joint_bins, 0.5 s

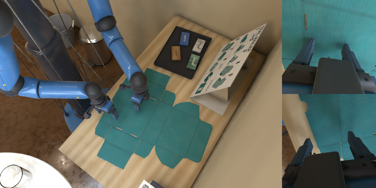R joints -27 -26 109 -4 -75 -62, 273 -132 842, 14 0 -99, 99 0 14, 90. L joints -35 5 78 0 -82 35, 391 2 823, 0 0 -100, 0 -100 0, 70. Torso joints 819. Base. Camera 667 -453 1912, -24 41 -88, 90 44 -4

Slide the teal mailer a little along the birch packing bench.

129 129 127 128 128 127 244 128 131 114 128 138 128 190 128 128 128 128
